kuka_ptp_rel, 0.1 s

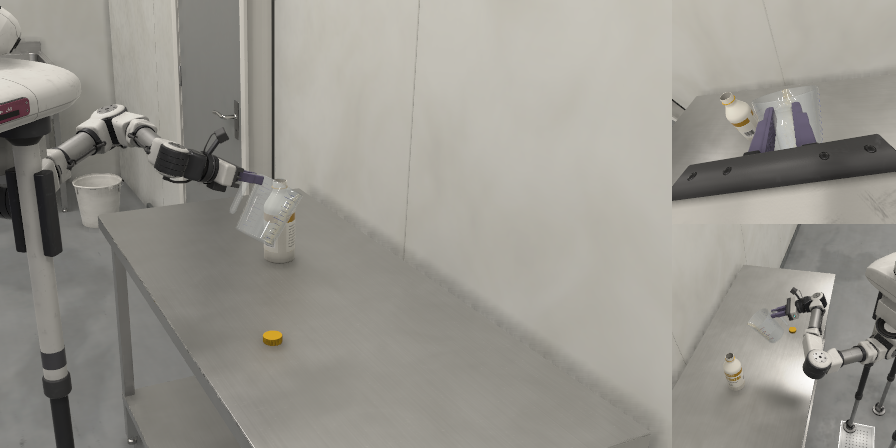R joints -1 102 81 133 -35 -98 86, 544 -434 320, 78 -53 -34, -57 -82 0, 22. Torso joints 687. Camera -1137 -1161 899, 89 28 -35, 31 -95 3

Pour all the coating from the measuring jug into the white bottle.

PTP_REL {A1 2.79, A2 0.66, A3 2.53, A4 -0.44, A5 2.39, A6 -1.10, A7 -2.13}
GRIP(0.1)
